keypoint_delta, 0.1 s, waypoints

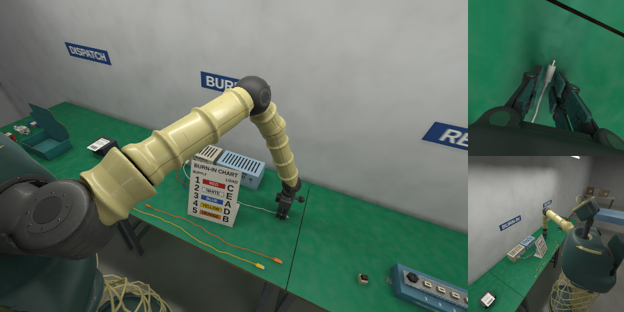R 290 927 634, 0 100 0, -35 0 -94, 23. Base. Camera 945, 3 65 76, 100 -5 0

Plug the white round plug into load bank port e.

R500501500491500479507500521 B500500500
